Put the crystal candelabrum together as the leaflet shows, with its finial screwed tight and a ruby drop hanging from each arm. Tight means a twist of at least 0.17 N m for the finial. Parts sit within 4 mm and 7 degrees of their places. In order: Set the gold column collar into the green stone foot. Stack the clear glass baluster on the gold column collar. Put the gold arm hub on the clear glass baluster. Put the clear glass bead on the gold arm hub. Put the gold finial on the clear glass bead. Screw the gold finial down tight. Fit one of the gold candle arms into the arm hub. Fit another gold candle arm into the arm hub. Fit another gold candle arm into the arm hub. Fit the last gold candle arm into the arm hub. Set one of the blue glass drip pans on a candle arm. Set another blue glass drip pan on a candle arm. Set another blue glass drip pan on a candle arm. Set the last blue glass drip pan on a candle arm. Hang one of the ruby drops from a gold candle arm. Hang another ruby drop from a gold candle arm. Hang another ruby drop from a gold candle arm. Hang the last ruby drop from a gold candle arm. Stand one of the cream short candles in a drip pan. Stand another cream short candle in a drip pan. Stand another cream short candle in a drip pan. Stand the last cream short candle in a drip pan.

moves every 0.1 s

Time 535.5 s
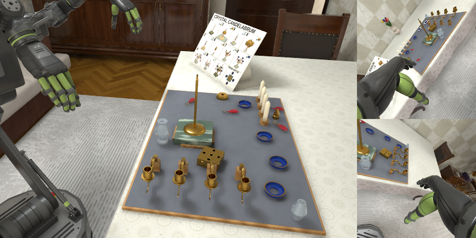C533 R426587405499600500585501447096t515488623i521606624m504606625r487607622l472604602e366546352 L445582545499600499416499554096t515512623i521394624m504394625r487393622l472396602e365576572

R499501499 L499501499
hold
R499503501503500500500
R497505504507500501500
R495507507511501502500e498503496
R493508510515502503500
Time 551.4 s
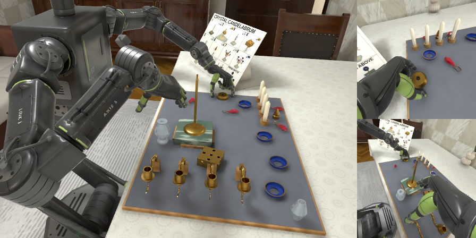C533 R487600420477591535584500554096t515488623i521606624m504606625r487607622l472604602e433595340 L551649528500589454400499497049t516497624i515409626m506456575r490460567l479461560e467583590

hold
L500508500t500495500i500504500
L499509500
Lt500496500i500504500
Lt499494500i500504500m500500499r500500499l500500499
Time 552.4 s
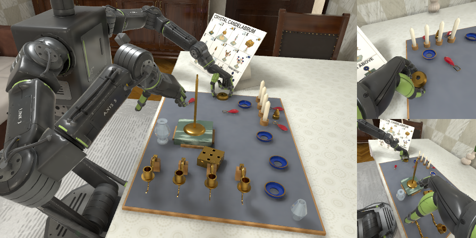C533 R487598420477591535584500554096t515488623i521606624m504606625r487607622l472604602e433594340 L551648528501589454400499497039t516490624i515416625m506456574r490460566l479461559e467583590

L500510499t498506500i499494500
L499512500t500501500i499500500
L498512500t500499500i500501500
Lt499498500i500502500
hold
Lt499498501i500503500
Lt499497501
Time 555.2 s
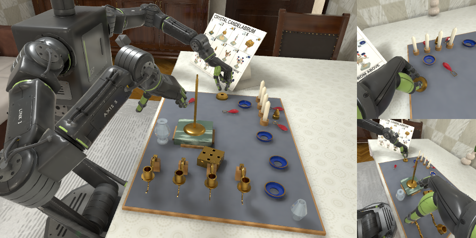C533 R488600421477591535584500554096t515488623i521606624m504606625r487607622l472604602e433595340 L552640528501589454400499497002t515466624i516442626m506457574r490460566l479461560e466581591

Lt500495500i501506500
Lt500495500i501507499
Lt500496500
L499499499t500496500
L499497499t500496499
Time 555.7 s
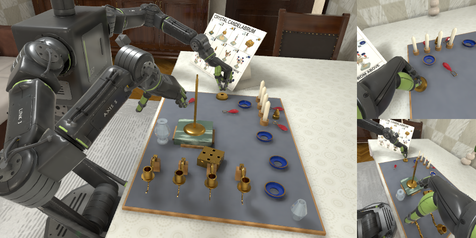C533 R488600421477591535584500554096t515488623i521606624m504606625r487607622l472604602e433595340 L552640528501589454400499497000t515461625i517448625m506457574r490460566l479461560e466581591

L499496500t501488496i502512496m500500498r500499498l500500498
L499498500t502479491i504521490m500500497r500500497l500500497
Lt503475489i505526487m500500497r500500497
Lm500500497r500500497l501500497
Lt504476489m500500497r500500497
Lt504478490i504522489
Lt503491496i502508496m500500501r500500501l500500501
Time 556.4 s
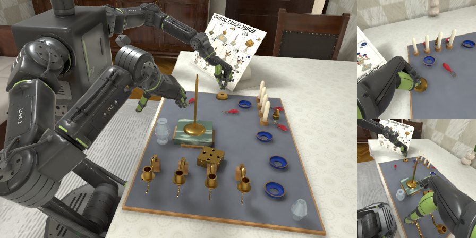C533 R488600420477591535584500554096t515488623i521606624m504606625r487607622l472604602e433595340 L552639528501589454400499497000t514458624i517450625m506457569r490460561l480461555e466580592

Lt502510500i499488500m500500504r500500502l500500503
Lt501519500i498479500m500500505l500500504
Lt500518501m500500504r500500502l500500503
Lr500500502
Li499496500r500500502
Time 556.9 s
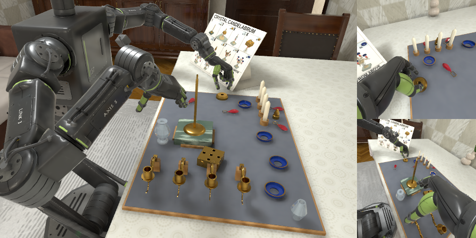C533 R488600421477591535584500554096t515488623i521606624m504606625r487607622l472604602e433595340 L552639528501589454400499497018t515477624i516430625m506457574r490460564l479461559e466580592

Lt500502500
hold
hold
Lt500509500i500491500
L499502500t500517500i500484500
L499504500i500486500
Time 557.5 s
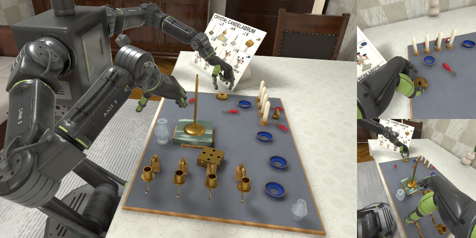C533 R488600421477591535584500554096t515488623i521606624m504606625r487607622l472604602e433595340 L552639528501589454400499497034t515487624i515419625m506457574r490460565l479461559e466580592

L499506499t500508500
L499508499
L498511500
L497513500
L497513500
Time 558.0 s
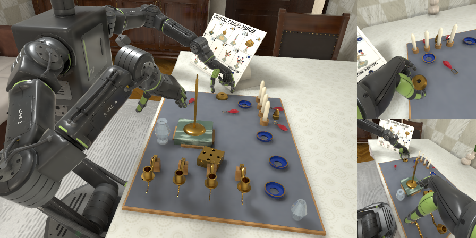C533 R488600420477591535584500554096t515488623i521606624m504606625r487607622l472604602e433595340 L551644528500589454400499498045t515495624i515412625m506457574r490460565l479461559e466582591

L499512501
L500511501
L499510500
L499507499
L499504499
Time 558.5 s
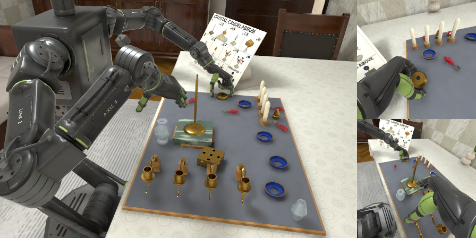C533 R488600421477591535584500554096t515488623i521606624m504606625r487607622l472604602e433595340 L551649528501589454400499497046t515495624i515412625m506457574r490460565l479461559e467583591

hold
hold
Lt500495500i500505500
hold
Lt500496500i500505500
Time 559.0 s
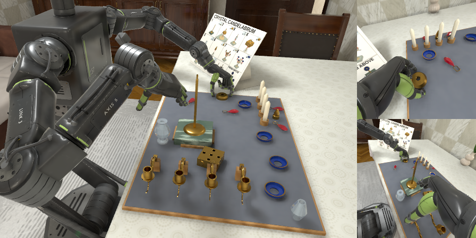C533 R488600421477591535584500554096t515488623i521606624m504606625r487607622l472604602e433595340 L551649528501589453400500497040t516492624i515416625m506457574r490460565l479461560e467584591

Lt499496500i500505500
Lt499496500i500505500
Lt500496500i500505500
Lt500497500i500505500
Lt500497500i500500501
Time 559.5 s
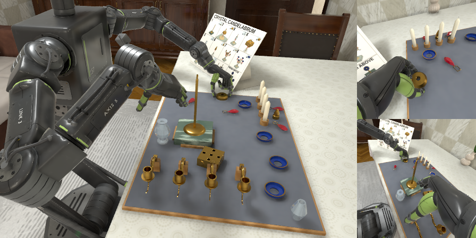C533 R488600421477591535584500554096t515488623i521606624m504606625r487607622l472604602e433595340 L551649528501589454400500497032t515486624i515422625m506457574r490460565l479461560e467584591

Lt500496500i500499500
Lt500496500
L499506500t500496500
L499504499i500505500
L499501499t500494499i501508499m500500498r500500499l500500499e501495500
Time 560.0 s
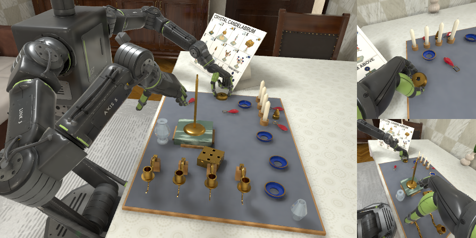C533 R488600421477591535584500554096t515488623i521606624m504606625r487607622l472604602e433595340 L551648528501589454400500497029t516483624i515422625m506457574r490460565l479461559e467583591

L499495500t500493499i501509499m500500497r500499498l500500498
L500497500t500493499i501508499
L499497500t500495500i500505500m500500498r500500498l500500498
L500493500
L498501500t500495499i500505499
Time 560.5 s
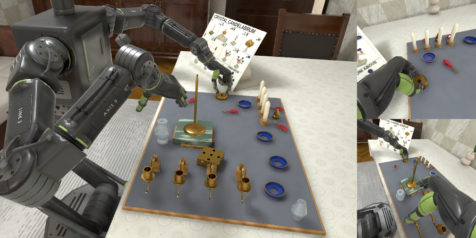C533 R487600420477591535584500554096t515488623i521606624m504606625r487607622l472604602e433594340 L551645528500589454400499497014t516474624i516433625m507457571r490460563l479461557e466581591

L500496500t499501501i499499501m500500504r500500503l500500503
L498500500t499499501i499501501
Lt499498501i499502501
Lt500495500i500505500
Lt500495500i500506500
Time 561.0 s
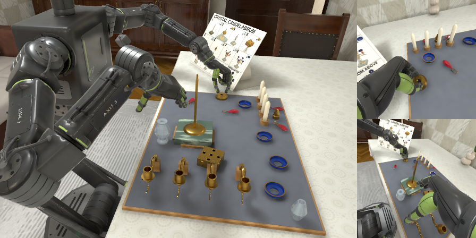C533 R488600421477591535584500554096t515488623i521606624m504606625r487607622l472604602e433594340 L551643528501589454400499497009t515471624i515436626m507457575r490460566l479461560e466581591

Lt500495500i501506500
Lt500496500i501506500
Lt500496500i501506500
Lt500496500i500506500
Lt500495500i501506500
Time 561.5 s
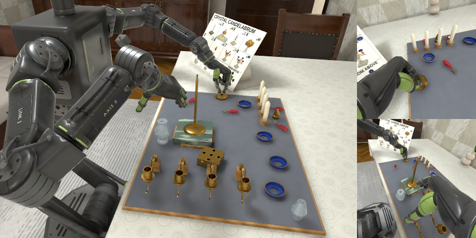C533 R488600421477591535584500554096t515488623i521606624m504606625r487607622l472604602e433594340 L551643528501589454400499497000t515464624i516445626m507457575r490460566l479461560e466581591

Lt500504500i500499500
L500500500501500500500t500517500i499481499
L500500499503500500500t500528500i498468500
L499499498505500500500t500524500i499473500
L498498497508500500500i500485499
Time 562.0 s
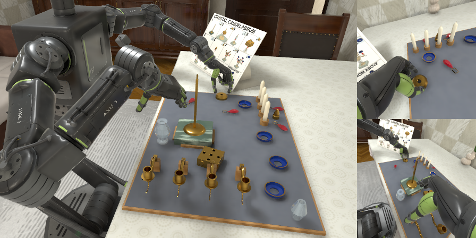C533 R488600421477591535584500554096t515488623i521606624m504606625r487607622l472604602e433594340 L551643528500590457400499497034t515487625i515419626m507457575r490460566l479461560e467581591

L498499497510500500500
L498500498512500500500
L498501498512500501500
L499501497512500501500
L500502497513500500500
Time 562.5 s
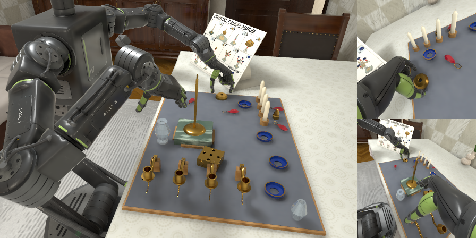C533 R488600420477591535584500554096t515488623i521606624m504606625r487607622l472604602e433594340 L550643527500597477400499497042t515493625i515414625m507457575r490460566l479461560e471581588

L500504498513500500500
L499505498511500500500
L499506498510500500500
L499508498508500500500
L499509499505500500500
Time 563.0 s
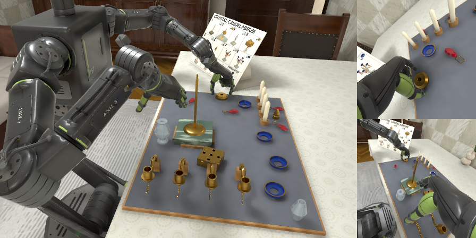C533 R488600420477591535584500554096t515488623i521606624m504606625r487607622l472604602e433594340 L550645527500600497400500497042t515493625i515414625m507457575r490460566l479461560e477582584

L499509500e504497497
L499509500
L499506500500500500500
L498505500
hold
hold
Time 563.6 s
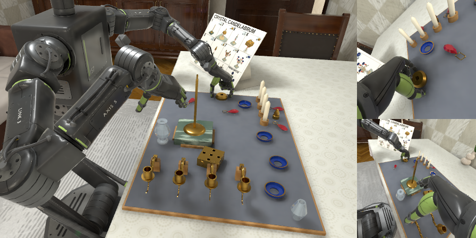C533 R487600420477591535584500554096t515488623i521606624m504606625r487607622l472604602e433594340 L550649527499600499400499497042t515492625i515414625m507457575r490460566l479461560e478582583

Lt500495500i500506501
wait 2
Lt500497500i500504500
L498503500t500497500
Li500498500
Lt500497500
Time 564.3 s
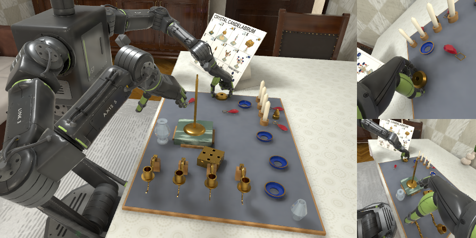C533 R487600420477591535584500554096t515488623i521606624m504606625r487607622l472604602e433594340 L550649527500600499400500497035t515488625i515417626m507457575r490460566l479461560e478582583

L499503500t500496500
Lt500496500
Lt500496500i500498500
Lt500501500
L499502500t501495499i501505500m500500499l500500499
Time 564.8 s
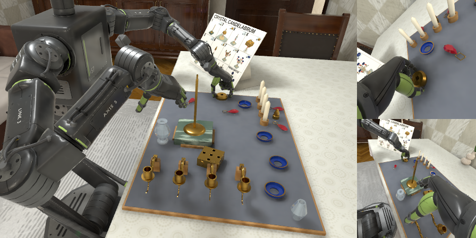C533 R487600420477591535584500554096t515488623i521606624m504606625r487607622l472604602e433594340 L550649527500600499400500497033t515483625i515414626m507457575r490460566l479461560e478582583

L499500500t501489498i501512499m500500497r500500497l500500497
L500500500t501483497i501517498
L499502500t501488498i501511499m500500497r500500497l500500497
L499499500t500493499i500506499m500500497r500500497
Lt500496500i500504500m500500497l500499498
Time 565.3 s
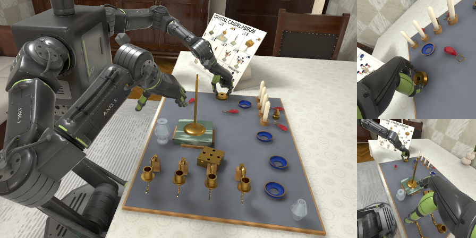C533 R487598420477591535584500554096t515488623i521606624m504606625r487607622l472604602e433594340 L550645527500600499400500497015t516472623i516427625m507456570r491460562l479461556e477581584

L499508501t500496500i500503500m500500497r499499498
Lt500496500i500504500
Li500503499r500499500
L500508501t500500501i500501500m500500501r500500501
L499506501t500508501i500495500m500500503r500500502l500500502
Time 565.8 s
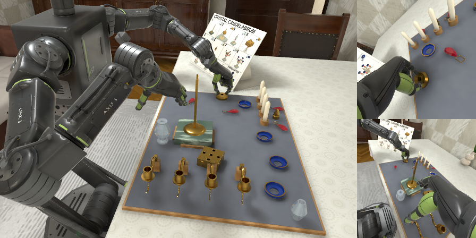C533 R488598420477591535584500554096t515488623i521606624m504606625r487607622l472604602e433594340 L550645527499600499400499497010t516468623i516431624m507457568r490459560l479460555e477581584

L499505501t499515501i499491501m500500505r500500503l500501504
L499504500t499526501i499482501m500500505r500499503
L499499500t500523500i500484500r500500502l500501503
Lt500513500i500491500r500500502
Lt500503500
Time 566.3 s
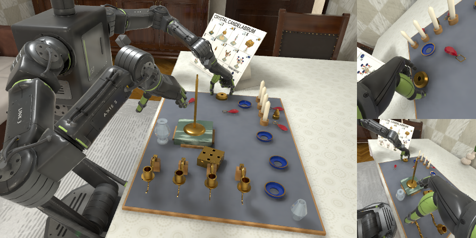C533 R488600420477591535584500554096t515488623i521606624m504606625r487607622l472604602e433594340 L550646527499600499400499497048t515497624i515411625m507457574r490459564l478461559e477581584

Lr500501501
Lr500501501
Lt500496500i500504500
L500501500500500499500
L501502500500500498500t500496500i500504500
L500504500t500496500i500504500
L499505500i500504500
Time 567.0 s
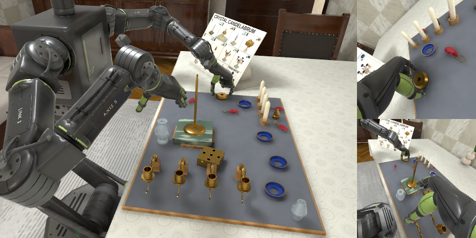C533 R488600420477591535584500554096t515488623i521606624m504606625r487607622l472604602e433594340 L551646527501600499400501497040t515491625i515416626m507457574r490460566l478461560e477582584

L499506499t500497500
L499506499t500497500i500504500
L499505500t500498500i500501500
L499505500t500496500i500504500
L499505500t500500499i500499500
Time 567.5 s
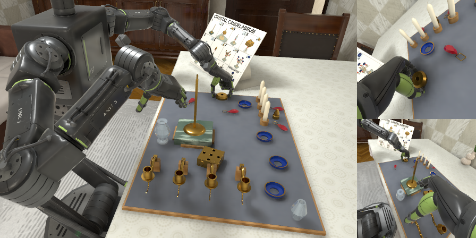C533 R488600420477591535584500554096t515488623i521606624m504606625r487607622l472604602e433594340 L551648527501600499400501497034t515488625i515420626m507457574r490460566l478461560e477582583

L499505500t501500500
Lt501500500i500498500
hold
hold
Lt499500500
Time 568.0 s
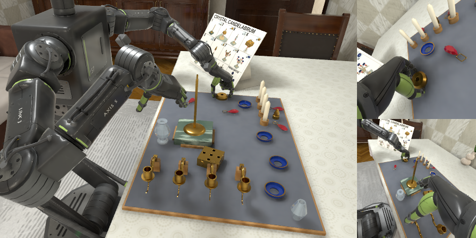C533 R488600420477591535584500554096t515488623i521606624m504606625r487607622l472604602e433594340 L551649527501600498400501497035t515488624i515419626m507457574r490460566l478461560e478583583

hold
hold
Lt500495500i500505500
hold
Li500505499
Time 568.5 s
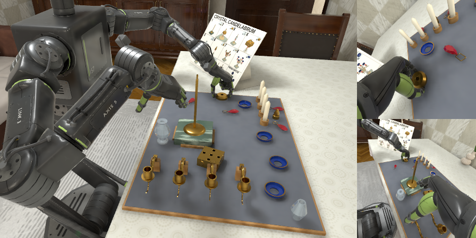C533 R487600420477591535584500554096t515488623i521606624m504606625r487607622l472604602e433594340 L551649527501600498400501497032t514486624i515421626m507457574r490460566l478461560e478583583

Lt500495500i500501499
Lt500498500i500503500
Lt501493499i501508499m500500499r500500499l500500499
Lt501487498i502513498m500500497r500500497l501500497
Lt502486498i502515498
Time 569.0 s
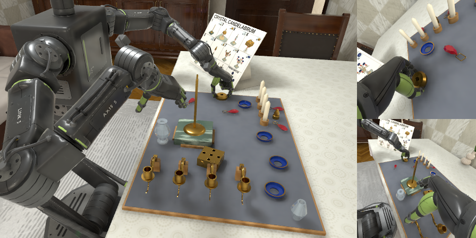C533 R487599420477591535584500554096t515488623i521606624m504606625r487607622l472604602e433594340 L550648527500600499400500497029t515484624i515424625m507457572r490460565l479461558e477582583

Lt501485498m500500497r500500497l501499497
Lm500500497r500500497
Lt501484498i501514498m500500497r500500497l500500498
Lt501486498m500500497r500500497l500500498
hold
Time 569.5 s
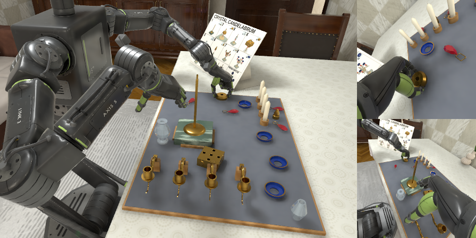C533 R487599420477591535584500554096t515488623i521606624m504606625r487607622l472604602e433594340 L550648527501600499400501497026t515482624i515425625m507456568r490460560l479460554e477582583

Lm500500497r500499497l500500498
hold
Lt501486498i502516497m500500497l500499498
L498503501i502517496m500499498r500499499
L498502501t501485497
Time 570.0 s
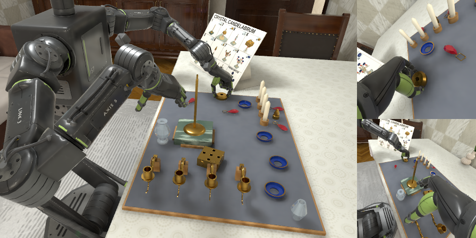C533 R488598420477591535584500554096t515488623i521606624m504606625r487607622l472604602e433594340 L551648527501600499400501497025t515481624i515427625m507456563r490458557l479459552e477582583

L499504500i502515496m500499499r500499499l499499499
L498499500t502482497i502517496
L499496500
L499494500
L500492500
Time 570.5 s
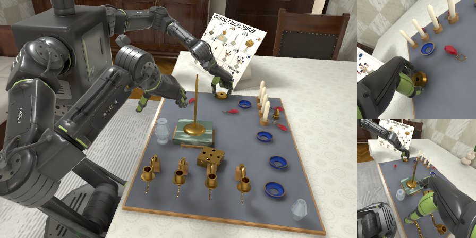C533 R488600420477591535584500554096t515488623i521606624m504606625r487607622l472604602e433594340 L551647527501600499400501497024t515480624i515427625m507455563r490457556l478458551e477582584

L500491500
L499490500
L498491500
L499493500
L499496500
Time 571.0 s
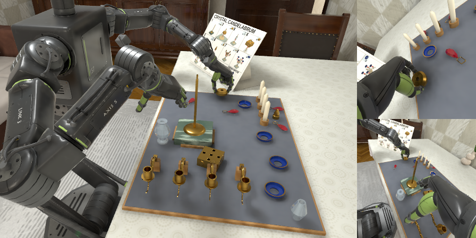C533 R488600420477591535584500554096t515488623i521606624m504606625r487607622l472604602e433594340 L550643527501600499400501497024t515480624i515427625m507455563r490457556l478458551e477581584

hold
hold
L499496499
L499491498
L497484497
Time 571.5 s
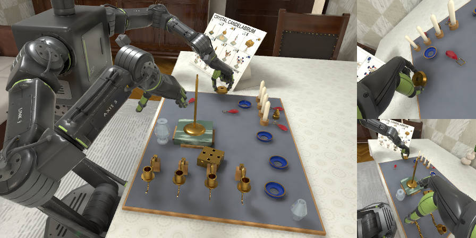C533 R488600420477591535584500554096t515488623i521606624m504606625r487607622l472604602e433594340 L550640527501600499400501497024t515480624i515427625m507455563r490457556l478458551e477580584

L496477495
L495471492
L495468489500501500500e504484498
L494468486500502500500
L493469485500503500500
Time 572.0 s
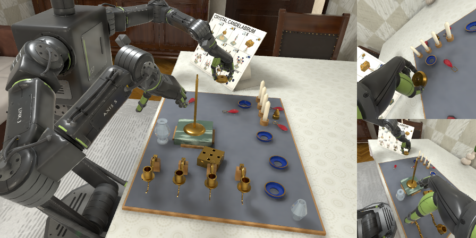C533 R488600420477591535584500554096t515488623i521606624m504606625r487607622l472604602e433594340 L548623521501600499400501499024t515480624i515427625m507455563r490457556l478458551e477574584

L491472482500505500500
L490475479500507500500
L489478476500508500500
L488480474500509501500
L487481473500509501500
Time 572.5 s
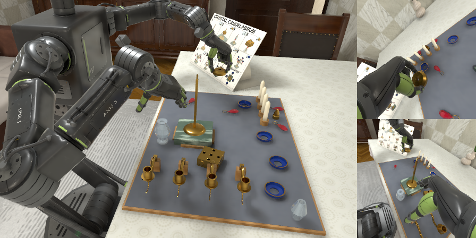C533 R488600420477591535584500554096t515488623i521606624m504606625r487607622l472604602e433594340 L542611509500600498401501513024t515480624i515427625m507455563r490457556l478458551e481570581

L487481473500509500500t500482496
L487482473500510500500e510486489
L487482472500510500500
L488482472500510500500
L488482472500510500500
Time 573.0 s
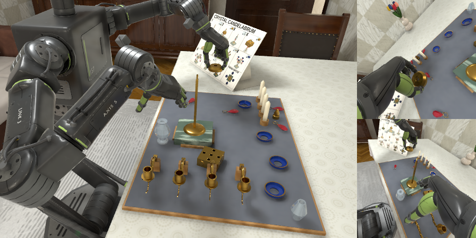C533 R488600420477591535584500554096t515488623i521606624m504606625r487607622l472604602e433594340 L536600494500600499405501531024t514480624i515427625m507455563r490457556l478458551e487565575

L488481473500510500500
L487480473500510500500
L487481472499509500500
L486482472499509500500e510484481
L486484471500508500500
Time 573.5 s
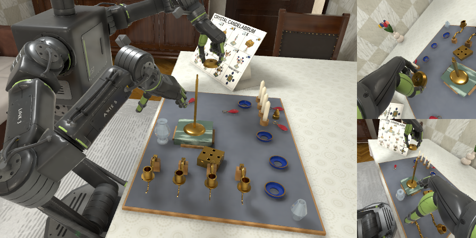C533 R488600420477591535584500554096t515488623i521606624m504606625r487607622l472604602e433594340 L529590479500600498412501547024t514480624i515427625m507455563r490457556l478458551e493560566

L485486471500507500500
L484490471500506500500
L484494471499505500500t503483496
L485499471
L485502472500501500500
